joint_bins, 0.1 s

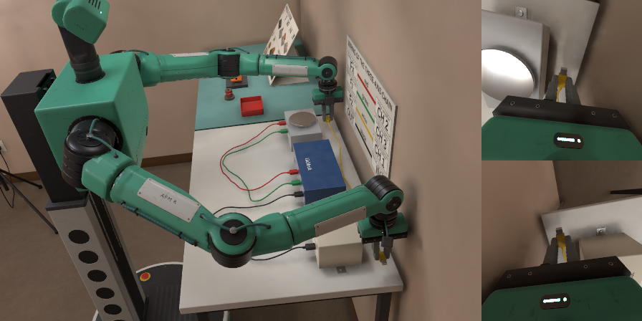R joints 67 31 -62 54 -116 87 -71, 770 -341 75, 5 0 -100, -100 0 -5, 16. L joints 73 31 -73 47 74 -85 104, 775 368 75, 0 -1 -100, 100 0 0, 16. Torso joints 681. Base. Camera 471 -1113 983, -3 81 -58, 99 -4 -12

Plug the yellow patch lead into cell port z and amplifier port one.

128 128 128 128 128 128 128 2 128 128 128 128 128 128 128 1 128 128 128 128
